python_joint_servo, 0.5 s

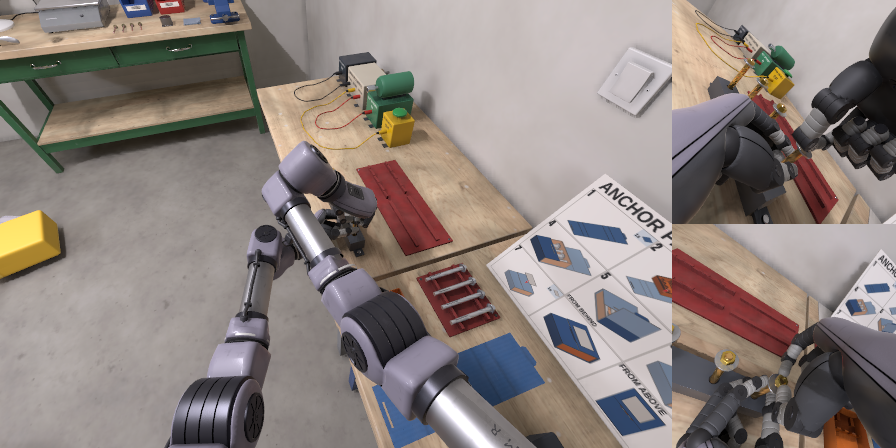R joints 63 -18 33 -45 -109 103, 653 -188 900, 0 -1 -100, -12 -99 1, 3, tips 15 33 108, 22 57 110, 5 45 62, -12 43 56, -28 40 50. L joints 52 -19 33 72 -51 -4, 661 -185 871, -24 -96 -16, -97 25 0, 4, tips 15 -37 124, 21 -56 125, 5 -56 125, -12 -43 56, -28 -40 51. Torso joints 350. Base. Head -16 52. Camera 233 -21 1457, 60 -17 -78, -27 -96 0
right.servo_j([1.093, -0.314, 0.583, -0.780, -1.903, 1.802])
right.gripper.move(0.003)
right.move_thumb(0.015, 0.033, 0.108)
right.move_index(0.022, 0.057, 0.110)
right.move_middle(0.005, 0.045, 0.062)
right.move_ring(-0.012, 0.043, 0.056)
right.move_little(-0.028, 0.040, 0.050)
left.servo_j([0.909, -0.331, 0.579, 1.250, -0.891, -0.064])
left.gripper.move(0.004)
left.move_thumb(0.015, -0.037, 0.124)
left.move_index(0.021, -0.056, 0.125)
left.move_middle(0.005, -0.056, 0.125)
left.move_ring(-0.012, -0.043, 0.056)
left.move_little(-0.028, -0.040, 0.051)
torso.move(0.350)
base.move(0.000, 0.000, 0.000)
head.move(-0.273, 0.902)

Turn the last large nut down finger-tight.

right.servo_j([1.090, -0.316, 0.587, -0.781, -1.904, 1.799])
right.gripper.move(0.014)
right.move_thumb(0.015, 0.027, 0.108)
right.move_index(0.023, 0.067, 0.109)
right.move_middle(0.005, 0.045, 0.069)
right.move_ring(-0.012, 0.040, 0.063)
right.move_little(-0.028, 0.039, 0.056)
left.servo_j([0.905, -0.331, 0.586, 1.245, -0.893, -0.058])
left.gripper.move(0.000)
left.move_thumb(0.017, -0.055, 0.117)
left.move_index(0.020, -0.048, 0.122)
left.move_middle(0.005, -0.045, 0.120)
left.move_little(-0.027, -0.040, 0.051)
